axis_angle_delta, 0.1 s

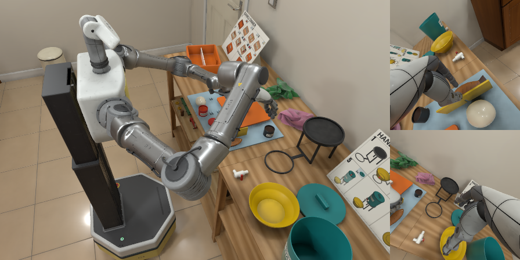R 553 -332 1241, 0 0 -100, 100 0 0, 104, tips 9 -10 133, 25 112 135, 7 113 135, -11 113 131. L 581 -108 954, 0 0 -100, -5 100 0, 5, tips 16 -35 134, 17 -66 136, 7 -47 80, -11 -43 71. Base. Camera 144 -972 1919, 20 66 -72, 96 -28 0

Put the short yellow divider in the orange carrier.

right position: 0.0 0.0 0.0; rotation: -0.73 -0.66 -0.18 0.1
left position: 0.0 0.0 -0.4; thumb: 0.0 0.0 0.0; index: -0.1 0.0 0.0; middle: 0.0 0.0 0.0; ring: 0.0 0.0 0.0
